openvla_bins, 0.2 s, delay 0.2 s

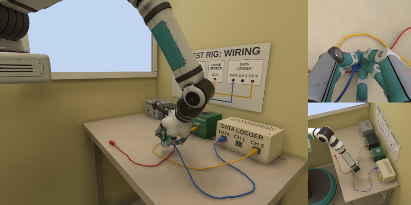R 46 141 626, -30 66 69, 95 14 28, 7, tips 0 -9 143, 9 -2 142, 5 8 143, -4 16 145, -11 -12 144. Camera 315, 1 -98 -20

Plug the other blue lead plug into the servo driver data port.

128 128 128 128 128 128 0 128 126 129 130 127 129 129 129 129 127 129 129 127 128 129
